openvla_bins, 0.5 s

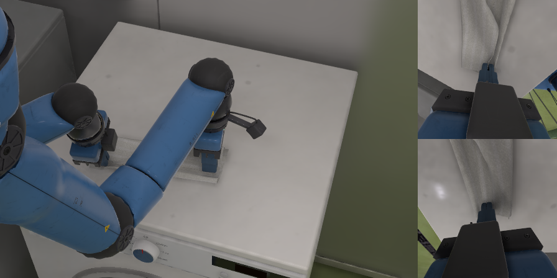R 2 50 1253, -1 68 74, 14 -73 67, 0. L -213 38 1260, 4 42 91, -14 90 -41, 2. Camera 1820, 1 -68 -73

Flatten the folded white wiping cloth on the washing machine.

136 129 127 128 128 128 14 128 128 128 128 128 128 11
